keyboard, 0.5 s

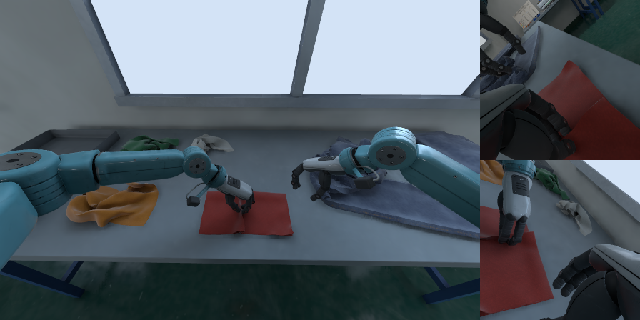R 192 373 303, -13 98 -12, -64 0 77, 42, tips 15 19 124, 21 75 125, 4 75 125. L 1 451 293, 4 100 0, -100 4 -3, 0, tips 17 -41 123, 23 -56 124, 4 -57 125. Base. Head 0 40. Camera 467, 0 64 77, 100 0 0

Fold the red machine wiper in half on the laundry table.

R> x1 L> d1 r32 x1
